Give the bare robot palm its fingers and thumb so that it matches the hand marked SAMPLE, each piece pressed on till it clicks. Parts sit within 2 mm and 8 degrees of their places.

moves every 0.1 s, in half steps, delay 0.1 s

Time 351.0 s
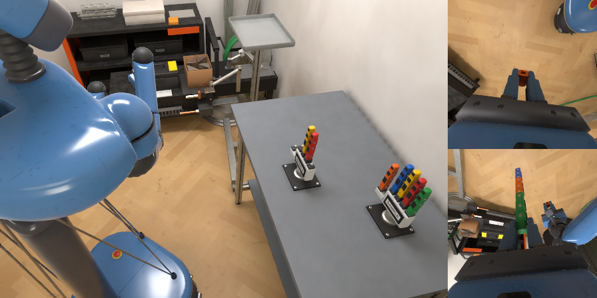C545 R408702531474592530427502432022e433691448 L358760539498600502446500416019e354721461

R500458500e502460499 L502460499e500460500
R499460498e501462498 L499460498e499460498
R499458498e502460499 L499458498e500460500
R500458500e502460499 L500458500e500460500
R500460500e502460499 L500460500e500460500
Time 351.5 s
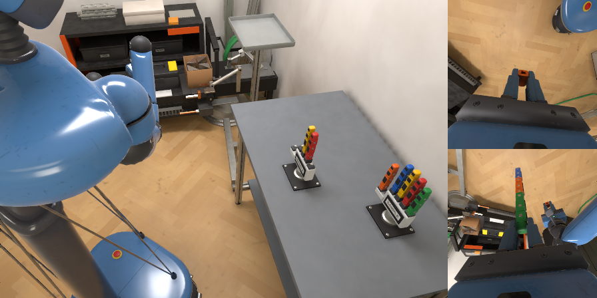C545 R408690531474592530427502432022e433680448 L358749539498600502446500416019e354710461

R502458499e502460499 L500460500e500460500
R501456498e502460499 L500458500e500460500
R499456498e500460500 L500458500e500460500
R500460500e500462500 L499460498e499460498
R500462500e502462499 L499462498e499460498
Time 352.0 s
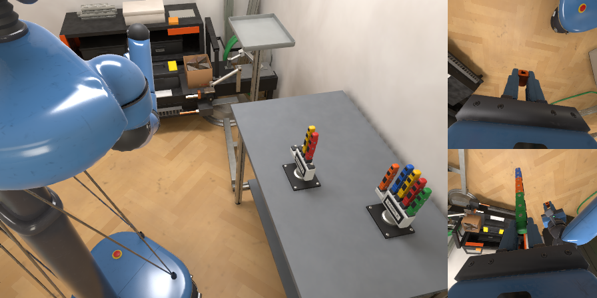C545 R408679531474592530427502432022e433669448 L358738539498600502446500416019e354699461

R500458500e500460500 L500460500e500460500
R499458498e500460500 L500460500e500460500
R499456498e500460500 L500458500e500460500
R499458498e500460500 L499458498e500460500
R500460500e502460499 L499460498e499460498
